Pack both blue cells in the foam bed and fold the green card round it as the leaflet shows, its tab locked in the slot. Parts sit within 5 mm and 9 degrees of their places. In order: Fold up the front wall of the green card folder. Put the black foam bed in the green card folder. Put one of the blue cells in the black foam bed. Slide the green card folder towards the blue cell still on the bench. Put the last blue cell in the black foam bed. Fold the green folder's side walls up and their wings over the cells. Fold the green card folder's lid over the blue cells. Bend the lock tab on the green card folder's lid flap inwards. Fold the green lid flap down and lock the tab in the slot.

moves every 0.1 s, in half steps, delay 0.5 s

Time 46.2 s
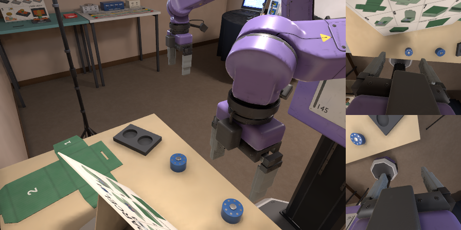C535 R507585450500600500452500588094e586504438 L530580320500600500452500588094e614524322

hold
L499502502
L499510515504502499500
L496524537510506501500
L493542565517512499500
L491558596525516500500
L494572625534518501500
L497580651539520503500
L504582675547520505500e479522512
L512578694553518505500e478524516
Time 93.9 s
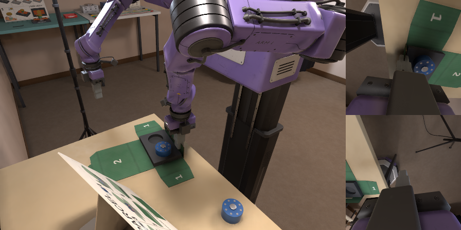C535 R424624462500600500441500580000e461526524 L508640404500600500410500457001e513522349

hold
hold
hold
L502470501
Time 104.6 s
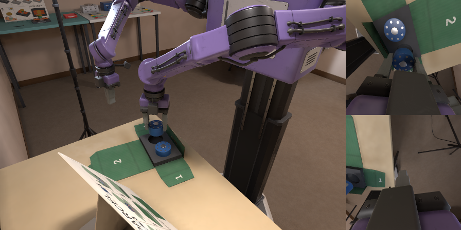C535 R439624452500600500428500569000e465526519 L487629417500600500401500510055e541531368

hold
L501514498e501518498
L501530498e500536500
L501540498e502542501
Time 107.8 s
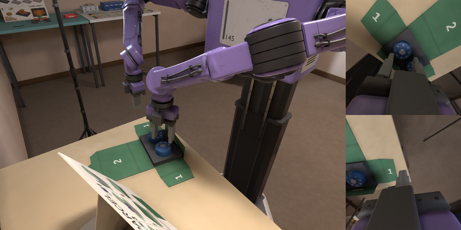C535 R467633453499600500454499589000e466529521 L495630401499600500409499540036e549533352

L535502440500540500500
L536508436501542498500
L537516434501540498500
L536536436498534499500
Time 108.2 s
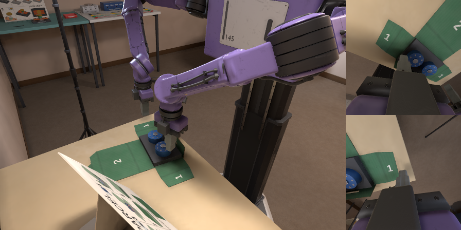C535 R473640454499600501457499590000e463529515 L501630391500600500420500560000e555530343

L533552441500524500500
L524548460500514500500
L515530475
L505512491
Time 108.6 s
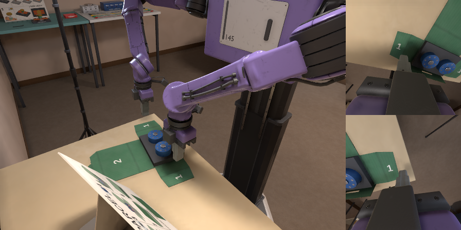C535 R473639454500600500457500590000e463529516 L508630378499600500441500581000e562527336

hold
hold
hold
hold
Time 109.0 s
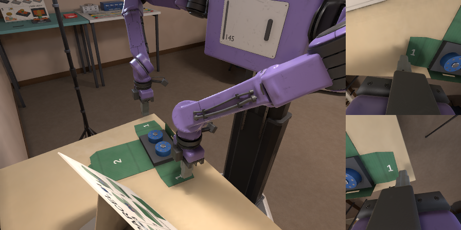C535 R473639454500600500457500590000e463529516 L513638368500600500456500590000e567529332

R499524497 L499524502500502500500
R499546496499500497500 L500544506
R500548494 L499546508
R500530494 L496528505500500500500
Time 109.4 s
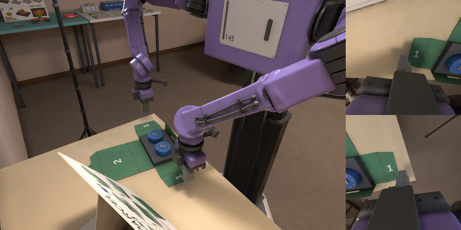C535 R473639454500600500457500590000e463529516 L514640367500600500457500590000e568530332

R504512493 L496512507
R507502492 L497504509
R507500492 L497500509
hold
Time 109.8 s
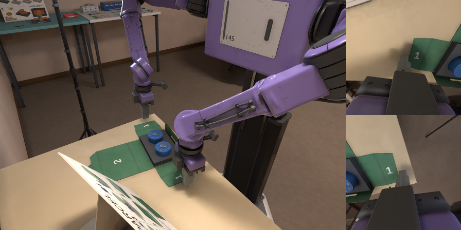C535 R473644453500600500457500590000e461529512 L514644367500600500457500590000e566532332

R499496496 L499496502
R501490496 L499490504
R502482494 L498482506
R503476492 L497476508
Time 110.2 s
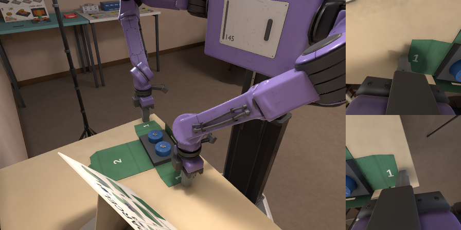C535 R473647452500600500457500590000e460530507 L513647368500600500457500590000e565535334

R505468491 L495468509
R506462487 L494462513
R508456482 L492456518
R510454476e505488510 L488454523
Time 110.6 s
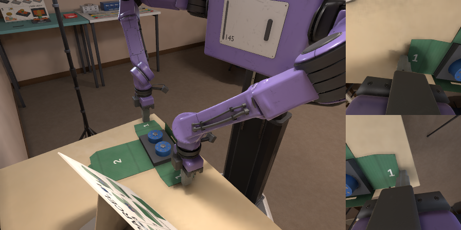C535 R473646452500600500457500590000e459530507 L513646369500600499457501590000e565535334

R514452471 L485454531
R513456473 L486456529
R501466498 L499464504
R485478525 L512478477
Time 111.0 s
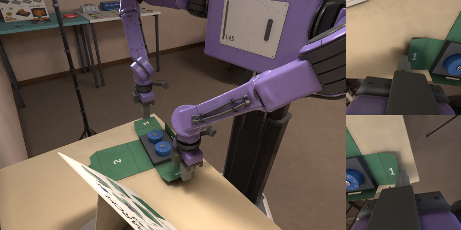C535 R474640450500600501457500590000e460528509 L513640370500600499457501590000e565531334

R479496531494500498500 L513492479504500506500
R480510521489500496500 L508502503509500511540
R482518509487500495500 L499508521509500516540
R479518506485500493500 L495510526511502518540
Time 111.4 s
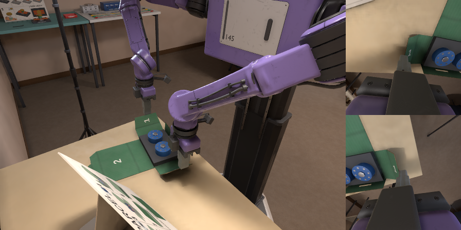C535 R476632446501600500457500590000e461525510 L511632375500600500457500590000e564527335

R480518504485500493500 L495512526511502518532
R480518504485500493500 L497510528513502519540
R482518502485500493500 L497508528511500518523
R484522503485500493500 L499512529511500517500
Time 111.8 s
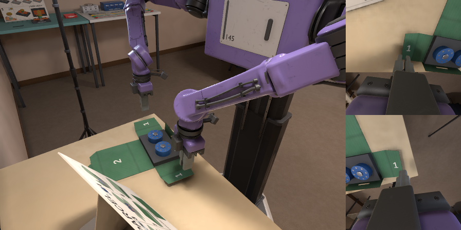C535 R473632450502600495457505590000e466528520 L512631373496600503457496590024e568525332

R490540499 L497534522509500511500
R497558497 L497556516
R501554492498500499500 L497554508
R503536492 L497536501
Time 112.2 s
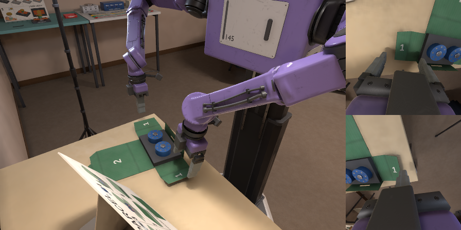C535 R469635451507599487457515589000e471533527 L512633377484598510459485590094e571528329

L500516500
R504504501 L501504503
R502500501
hold
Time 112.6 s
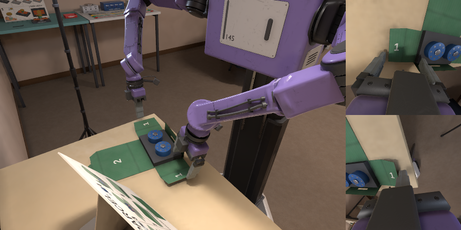C535 R468643451509598482458521588000e468532524 L511639382478597514461478589094e572533329

hold
hold
hold
R504498495 L497500508
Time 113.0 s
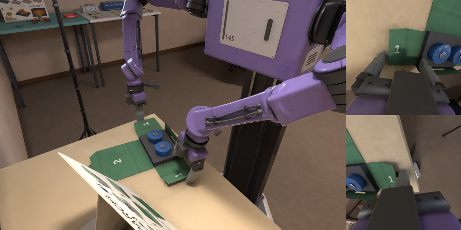C535 R468646450509598481458521588000e464531518 L511643382478597514461478589094e571536330

R508498490 L495498513501500503500
R509494486487498494500 L495492513509502510500
R506490487475498487500 L499482510517504518500
R506476487473500487500 L501468511515504524500
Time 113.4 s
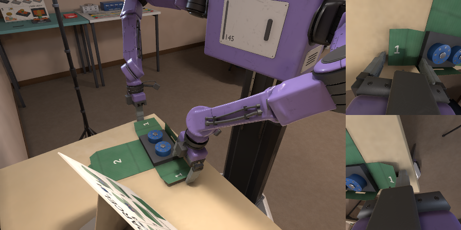C535 R468646450509598481458521588000e464531518 L511643382478597514461478589094e571536330

R508462484480500491500 L499454516506504525500e544500477
R512452477485500495500 L494448523499502523500e530500485
R514450471489500496500 L490448528495502521500
R517452463489500494500 L488450534495502521500
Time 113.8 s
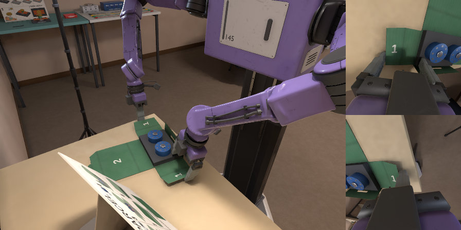C535 R469645448512597477458526587000e464531517 L510642383475595517462474589094e571537330

R520454458489500494500 L486452540495502521500
R522460455489500494500 L485458545495502521500
R524466453489500494500 L483466549495502521500
R525476451487500494500 L482474553494502523500
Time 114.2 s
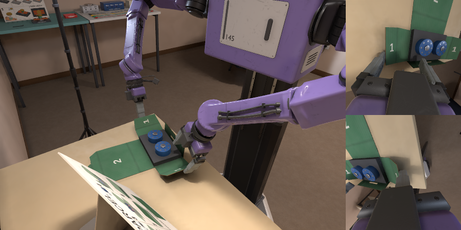C535 R470640446517593466459538583000e471534528 L510635386463590522468466588094e579537325

R525484451487500494500 L479482554494502523500
R526494448489500494500 L479490554494502523500e475540519
R527500446489500494500 L482496553495502521500e476546521
R526508450489500494500 L486502546495502521500e480546521
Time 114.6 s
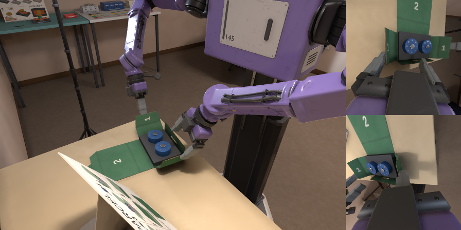C535 R474631438520589459461545580000e473535530 L507626394451585519474465590094e579538325

R523514457487500494500 L489508539495502521500
R516518472487500494500 L493512532494504523500
R510516482487500494500 L497516528494504523500
R505514491489500494500 L499518523495504521500
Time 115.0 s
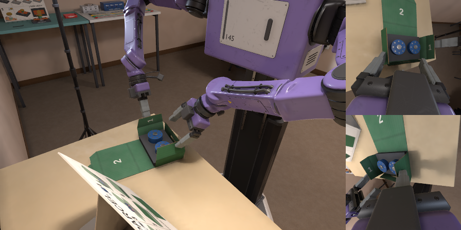C535 R478628429523585453463552577000e467531523 L504623403439578516480465592094e575542328

R503512497489500494500 L500518519496504518500
R500510500 L500514513497502514500
hold
L501504503
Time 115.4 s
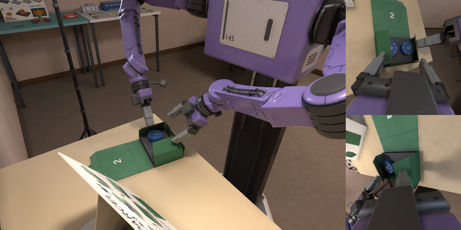C535 R482631422526581447465559573000e462529513 L502624410430569515487466593094e571550332

hold
hold
hold
hold
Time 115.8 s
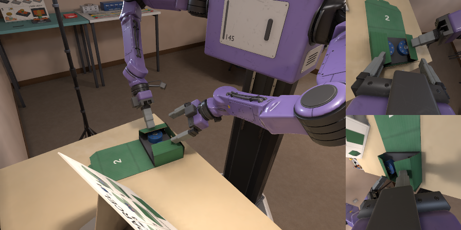C535 R482632421528577442466564569000e462533514 L502627413423562514492468594094e571556334

hold
R499504504 L497506501489490501500
R497504508 L494512500478480501500
R494506511 L490516499472472503500
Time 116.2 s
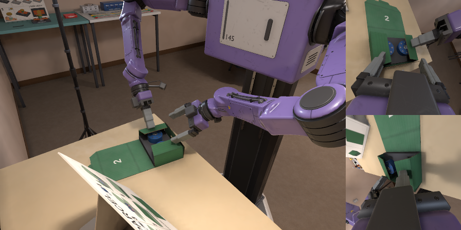C535 R482632421528577442467564569000e462534514 L502627413422561514492468594094e571557334

R494506511 L489518496472470503500e445522564
L489518496472468503500e447524569
R499502504 L489520494472468503500
R499502502 L489522494471466505500
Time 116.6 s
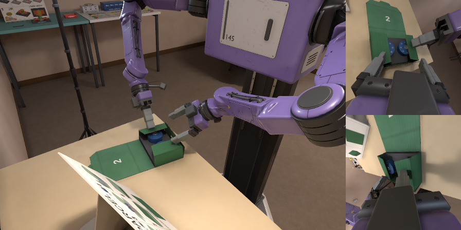C535 R482632421528577442467564569000e463534514 L502627413422561510490471595094e570558335

R497500501502500501500 L489522494475468504500
R489488496515500507500 L492520497486478504500
R474474489527500513500 L497516497496488501500
R460474486538500519500e475428430 L500514494
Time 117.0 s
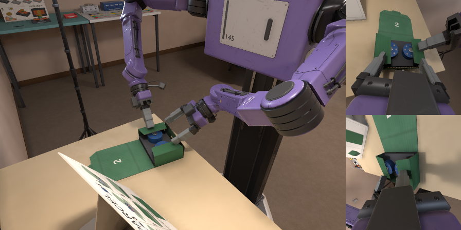C535 R481633422528577442467564569000e463534516 L499631413421559485473488595094e560561346

R453486490542500520500e479434419
R447506495542500520500
R444522498542500520500
R441536499540500520500
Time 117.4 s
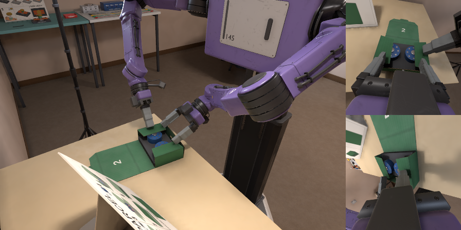C535 R481632422527580446465561572000e463533515 L498632413422551464458500591094e552563359

R441542499540500520500
R443544500538500519500
R449540500536500519500e502504406
R454538499526502515500
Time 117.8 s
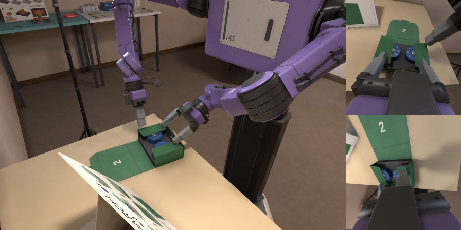C535 R473630421516593467459537584000e458521501 L498632412422551463457500590094e551563360

R465538497516502510500
hold
hold
hold
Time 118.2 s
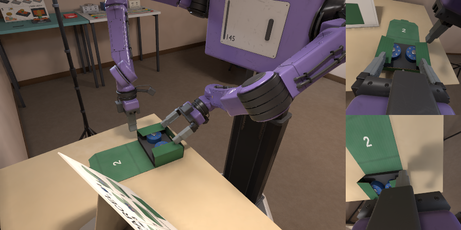C535 R464635421505599491456511589000e457517481 L498632412422551463457501590094e551563360

hold
hold
hold
hold
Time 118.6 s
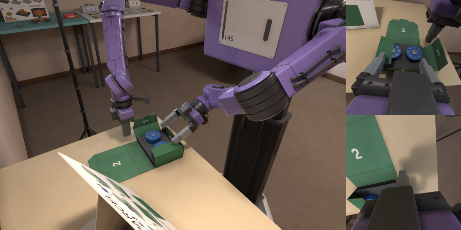C535 R458641421500600501457500590000e457519472 L497632412423551462457503590094e551563361

hold
R498502499
hold
hold
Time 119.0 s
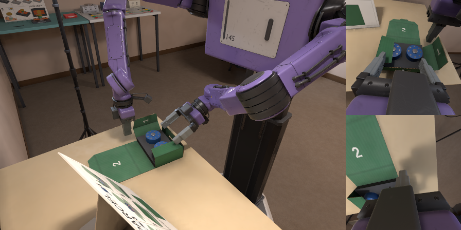C535 R459640421500600500456500590000e457518472 L498632412423551462457503590094e551563361

hold
R499500497
hold
R492494504495498496500 L499508496512496502500
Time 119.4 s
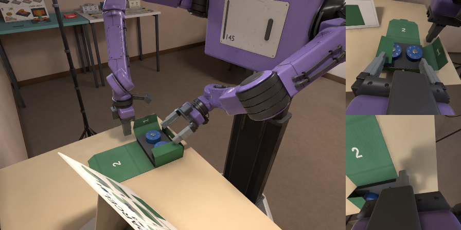C535 R459640422500600500456500590000e457518472 L498632412423551462457503590094e551563361

R482484515484494490500 L497504495518492504500
R476476526474492485500 L496498494523488508500
R479470531468492483500 L496496494524486510500
R488470530468492483500 L498492493529488514500
R503470528468494483500 L501490492535494516500e534516461
R518474527468496483500 L503486492538498519500e542518451
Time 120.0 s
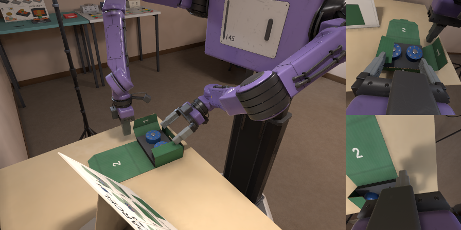C535 R458640422501600499456502590000e457518473 L498632412423551462456501590094e551563361

R535476529468498483500 L503486491539498522500
R555482529470500481500 L505484491539498522500
R576488530472500482500 L505484491539498522500
R576496519479500487500 L503488492532498517500
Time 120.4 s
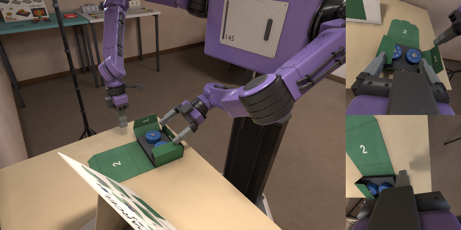C535 R455634427512597480453523585000e457521494 L497630411423551463450487586094e553564358

R556502498 L502494494
R535502478495500496500
R525498464493500496500
R526496456489500494500 L501502498
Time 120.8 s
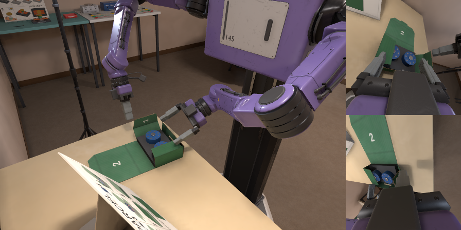C535 R462630433522590462455544578000e463528516 L498627410417549474453462580094e559566350

R529500451488500492500
R530506449490500492500
R527512450490500492500 L501502498502500501500
R522516461489500494500
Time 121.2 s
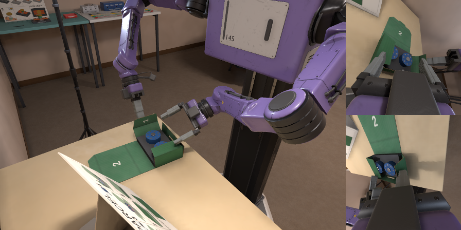C535 R472630432526585455458552574000e467532523 L498626409414546479455451575093e563566346

R513516479489500494500
R504512493491500495500
R502510501
hold
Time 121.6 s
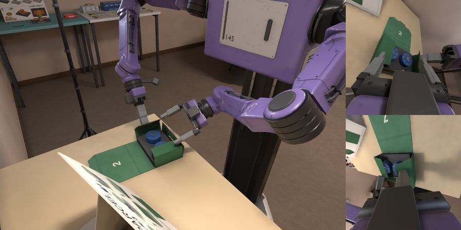C535 R477630423529581449460559570000e463530515 L498626409414546479455451575093e563566346

hold
R500502500
hold
hold
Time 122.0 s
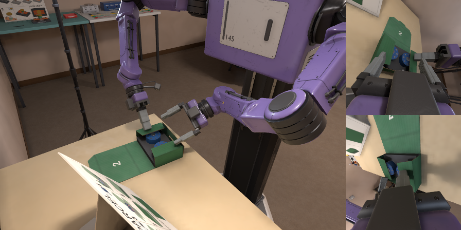C535 R479633419532577444462564567000e461533511 L498626409414546479455451575093e564566346

hold
R501500496 L497510503490500492500
R504500495 L496516505477500486500
R504500493 L493520508468498481500e468500540
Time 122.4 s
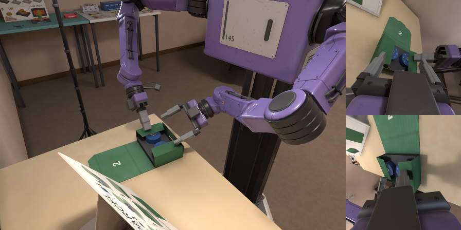C535 R479633419532576444462565566000e461534512 L498626409414546479455451575093e564566346

R504500493 L493522508467498478500
L493522508468498476500
L493522508467500478500
L496522505473500480500
L497520503478500484500
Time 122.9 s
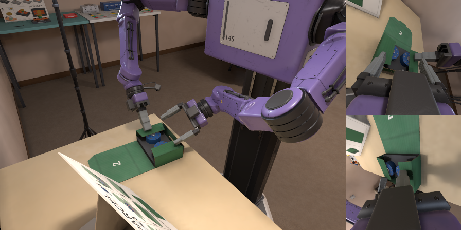C535 R479633419532576444462564566000e461534511 L498626409415547477455455577093e561566348

L497520501483500488500
L497520501487500489500
L497516501492500493500
L498514499
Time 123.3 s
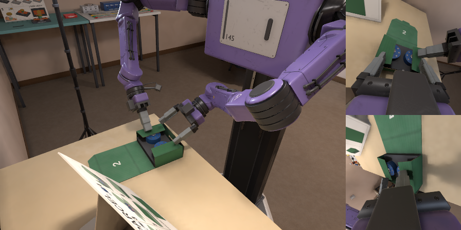C535 R480633418532576444462564566000e461534510 L497630411422551464449482584094e555565357

L501514498501500496500
hold
hold
R484488497512500508500e494470481
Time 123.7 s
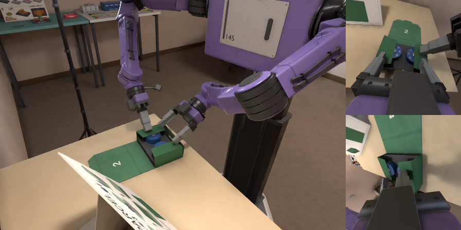C535 R480633418532576444462564566000e461534510 L497632412426552456448499586094e551564363

R469474498526500515500
R454474499537500521500
R447486501541500522500
R442506502540500524500
R441522501540500524500
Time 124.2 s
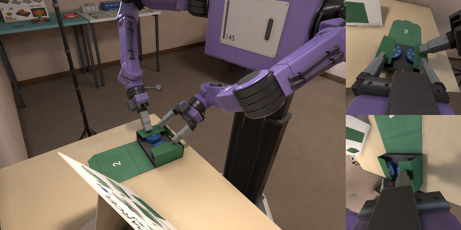C535 R480633418532576444462564566000e460534510 L497632412426551456448500586094e550564364

R439536500540500524500
R439542498538500524500e506486382
R442544497537500523500e510502389
R449540495533500520500e513508407
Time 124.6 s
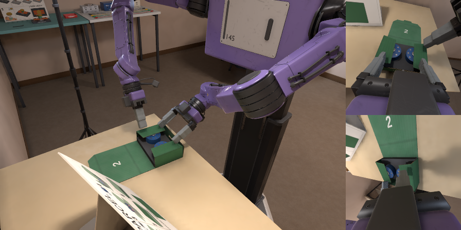C535 R474629418524588459456547576000e458521499 L497632412426551456449500586094e550564364

R463528496525500515500e511510430 L499514496
R480516497514500509500
R490506499
hold
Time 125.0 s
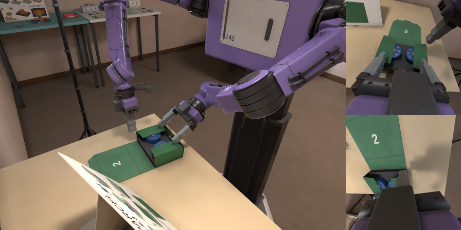C535 R463635419510598483451520585000e458513478 L497632412426551456449500586094e550564364

hold
hold
R506522500
R512542502503500499500
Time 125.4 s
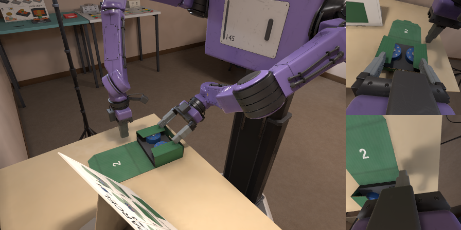C535 R457640418501600498450502586000e459515465 L497632412426551456449500586094e550564364

R512544502
R507530498
R504514493
R503506491
